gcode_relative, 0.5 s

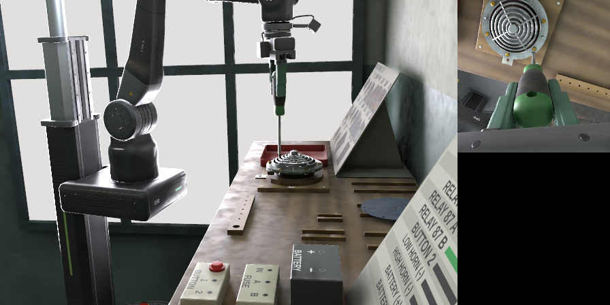R 544 -109 240, 0 0 -100, 59 -81 0, 31. Base. Camera 893 -1253 378, -38 90 -23, 93 38 -4

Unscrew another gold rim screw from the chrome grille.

G91 G1 X5.3 Y0.2 Z-3.3 A-0.2 B0.0 C-19.3 S21.4
